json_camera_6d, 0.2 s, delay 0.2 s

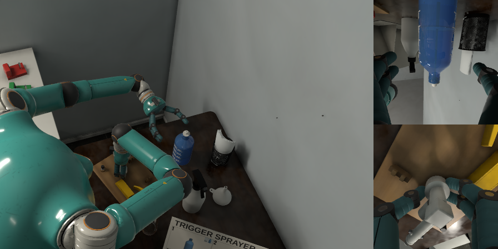R -242 164 1794, -11 56 82, -13 81 -57, 25, tips 0 -21 145, 12 22 147, -12 21 146. L -56 17 1815, 61 77 -19, 75 -49 44, 113, tips 0 66 145, 12 -65 147, -12 -65 147. Base. Camera 2300, 11 -56 -82
{"right": {"position": [-0.242, 0.164, 1.794], "rotation": [0.985, 0.170, 0.019, -0.129, 0.808, -0.575], "gripper": 0.025, "thumb": [0.000, -0.021, 0.145], "index": [0.012, 0.022, 0.147], "middle": [-0.012, 0.021, 0.146]}, "left": {"position": [-0.056, 0.017, 1.815], "rotation": [-0.246, 0.410, 0.878, 0.754, -0.489, 0.439], "gripper": 0.113, "thumb": [0.000, 0.066, 0.145], "index": [0.012, -0.065, 0.147], "middle": [-0.012, -0.065, 0.147]}, "base": [0.000, 0.000, 0.000]}

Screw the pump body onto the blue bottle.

{"right": {"position": [-0.233, 0.118, 1.727], "rotation": [0.985, 0.170, 0.019, -0.129, 0.809, -0.574], "gripper": 0.010, "thumb": [0.000, 0.008, 0.130], "index": [0.012, -0.003, 0.136], "middle": [-0.012, -0.003, 0.136]}, "left": {"position": [-0.056, 0.017, 1.814], "rotation": [-0.246, 0.410, 0.878, 0.754, -0.489, 0.439], "gripper": 0.113, "thumb": [0.000, 0.066, 0.146], "index": [0.012, -0.065, 0.146], "middle": [-0.012, -0.064, 0.147]}, "base": [0.000, 0.000, 0.000]}
